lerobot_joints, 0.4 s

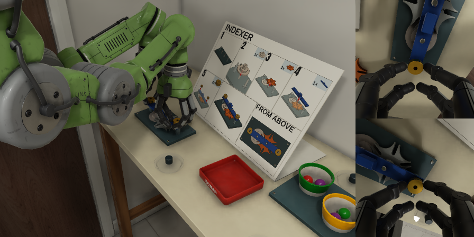R joints -30 1 51 45 134 128 -135, 469 29 60, -7 -4 -100, 49 -87 0, 26, tips 19 -20 147, 18 22 147, -18 9 143, -18 -9 143. L joints -4 4 19 87 111 148 134, 481 203 62, -4 14 -99, -97 -24 0, 26, tips 18 21 147, 18 -21 147, -18 -7 143, -18 10 143. Torso joints 821. Base. Camera 66 -574 569, 47 68 -56, 82 -57 -1
{"right_j1.pos": -30.3, "right_j2.pos": 1.4, "right_j3.pos": 51.4, "right_j4.pos": 44.9, "right_j5.pos": 134.5, "right_j6.pos": 127.7, "right_j7.pos": -134.6, "right_grip.pos": 21, "right_thumb_x.pos": 18.9, "right_thumb_y.pos": -20.0, "right_thumb_z.pos": 146.7, "right_index_x.pos": 18.4, "right_index_y.pos": 22.1, "right_index_z.pos": 147.3, "right_middle_x.pos": -18.4, "right_middle_y.pos": 8.7, "right_middle_z.pos": 142.9, "right_ring_x.pos": -18.4, "right_ring_y.pos": -8.8, "right_ring_z.pos": 142.8, "left_j1.pos": -4.1, "left_j2.pos": 3.8, "left_j3.pos": 19.3, "left_j4.pos": 87.4, "left_j5.pos": 111.4, "left_j6.pos": 148.2, "left_j7.pos": 134.4, "left_grip.pos": 21, "left_thumb_x.pos": 18.3, "left_thumb_y.pos": 21.3, "left_thumb_z.pos": 147.2, "left_index_x.pos": 18.4, "left_index_y.pos": -20.9, "left_index_z.pos": 147.0, "left_middle_x.pos": -18.4, "left_middle_y.pos": -7.1, "left_middle_z.pos": 143.2, "left_ring_x.pos": -18.4, "left_ring_y.pos": 10.5, "left_ring_z.pos": 143.5, "t1.pos": 821.5, "forward.pos": 0.0, "left.pos": 0.0, "turn_left.pos": 0.0}

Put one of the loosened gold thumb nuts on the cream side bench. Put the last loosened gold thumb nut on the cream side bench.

{"right_j1.pos": -30.0, "right_j2.pos": 4.2, "right_j3.pos": 42.6, "right_j4.pos": 53.8, "right_j5.pos": 136.9, "right_j6.pos": 129.7, "right_j7.pos": -81.1, "right_grip.pos": 28, "right_thumb_x.pos": 18.9, "right_thumb_y.pos": -24.8, "right_thumb_z.pos": 146.8, "right_index_x.pos": 18.4, "right_index_y.pos": 26.0, "right_index_z.pos": 146.8, "right_middle_x.pos": -18.4, "right_middle_y.pos": 24.0, "right_middle_z.pos": 146.0, "right_ring_x.pos": -18.4, "right_ring_y.pos": -24.5, "right_ring_z.pos": 146.1, "left_j1.pos": -3.6, "left_j2.pos": -0.5, "left_j3.pos": 21.9, "left_j4.pos": 89.4, "left_j5.pos": 123.8, "left_j6.pos": 134.1, "left_j7.pos": 91.4, "left_grip.pos": 28, "left_thumb_x.pos": 18.3, "left_thumb_y.pos": 26.0, "left_thumb_z.pos": 146.7, "left_index_x.pos": 18.4, "left_index_y.pos": -25.6, "left_index_z.pos": 146.4, "left_middle_x.pos": -18.4, "left_middle_y.pos": -24.0, "left_middle_z.pos": 145.7, "left_ring_x.pos": -18.4, "left_ring_y.pos": 23.9, "left_ring_z.pos": 146.0, "t1.pos": 821.5, "forward.pos": -0.2, "left.pos": 0.1, "turn_left.pos": 0.0}
